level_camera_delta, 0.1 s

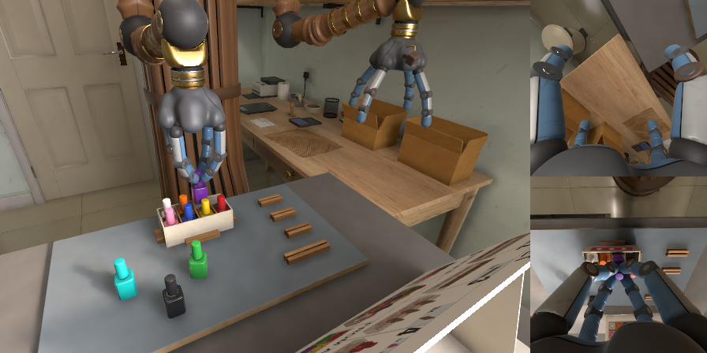R -137 302 554, 0 100 0, 95 0 -31, 10, tips 0 -13 180, 15 0 179, 0 17 180, -15 0 178. L 335 227 793, 0 100 -1, -79 -1 -61, 195, tips 0 110 179, 110 0 179, 0 -110 179, -110 0 179. Camera 445, 1 49 87, 100 -2 0

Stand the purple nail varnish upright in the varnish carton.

R499503500500500500490t500512494i484500491m502482490r514500492 L500500500
